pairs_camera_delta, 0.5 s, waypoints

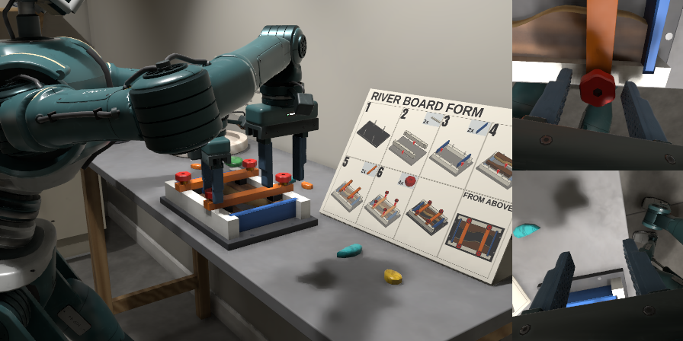R 44 9 901, 2 96 29, -84 18 -51, 51. L -88 45 1118, 2 96 29, 38 26 -89, 52. Base. Camera 456, -2 -96 -29

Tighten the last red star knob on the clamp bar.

R: position x=+0 y=+0 z=+0 | L: position x=-3 y=-60 z=-13 rotation rx=+0.0 ry=-0.1 rz=+0.0 | base forward=+0 left=+0 turn_left=+0.0
